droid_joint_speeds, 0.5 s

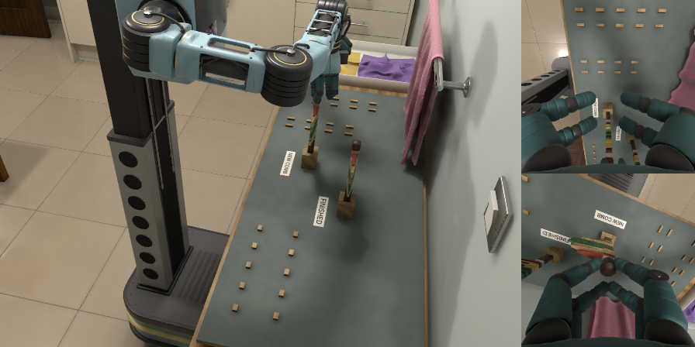R joints 82 3 -90 92 82 -90 -24, 377 83 243, 0 0 -100, -39 92 0, 13, tips 18 -15 130, 19 14 130, -19 6 127, -19 -6 127. L joints 68 75 -74 133 -98 90 61, 352 253 248, 0 0 -100, 100 6 0, 26, tips 19 21 109, 19 -21 109, -19 -21 109, -19 21 109. Torso joints 794. Base. Camera 527 -1064 976, -20 73 -66, 96 27 2

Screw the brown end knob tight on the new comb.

[-0.07, 0.10, 0.05, 0.12, -0.07, -0.05, 1.57, 1.00, 0.000, 0.000, 0.000, 0.000, 0.000, 0.000, 0.000, 0.000, 0.000, 0.000, 0.000, 0.000, 0.00, -0.01, 0.00, 0.00, 0.00, 0.00, 0.01, 0.76, 0.000, 0.000, 0.000, 0.000, 0.000, 0.000, 0.000, 0.000, 0.000, 0.000, 0.000, 0.000, 0.001, 0.000, 0.000, 0.000]
